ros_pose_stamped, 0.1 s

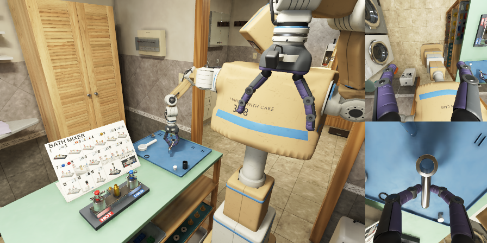R -39 -557 77, 0 -1 -100, -44 90 0, 14, tips 0 -16 144, 0 15 145. L 385 120 595, 1 0 -100, 0 -100 0, 126, tips 0 75 146, 0 -74 147. Base. Camera 832 220 759, -72 -57 -40, -62 78 1
right_pose: {position: {x: -0.0387, y: -0.5575, z: 0.0769}, orientation: {x: 0.228, y: -0.974, z: 0.003, w: 0.002}}
right_gripper: {position: 0.0135}
right_thumb: {thumb_x: 0.0000, thumb_y: -0.0156, thumb_z: 0.1443}
right_index: {index_x: 0.0000, index_y: 0.0145, index_z: 0.1447}
left_pose: {position: {x: 0.3854, y: 0.1204, z: 0.5947}, orientation: {x: 1.000, y: -0.001, z: 0.007, w: 0.000}}
left_gripper: {position: 0.1261}
left_thumb: {thumb_x: 0.0000, thumb_y: 0.0745, thumb_z: 0.1460}
left_index: {index_x: 0.0000, index_y: -0.0741, index_z: 0.1465}
base: {forward: 0.0000, left: 0.0000, turn_left: 0.000}

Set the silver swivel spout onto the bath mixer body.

right_pose: {position: {x: 0.0074, y: -0.5442, z: 0.0964}, orientation: {x: 0.283, y: -0.959, z: 0.002, w: 0.002}}
right_gripper: {position: 0.0000}
right_thumb: {thumb_x: 0.0000, thumb_y: 0.0084, thumb_z: 0.1319}
right_index: {index_x: 0.0000, index_y: -0.0208, index_z: 0.1235}
left_pose: {position: {x: 0.3859, y: 0.1204, z: 0.5945}, orientation: {x: 1.000, y: -0.001, z: 0.007, w: 0.000}}
base: {forward: 0.0002, left: 0.0000, turn_left: 0.000}
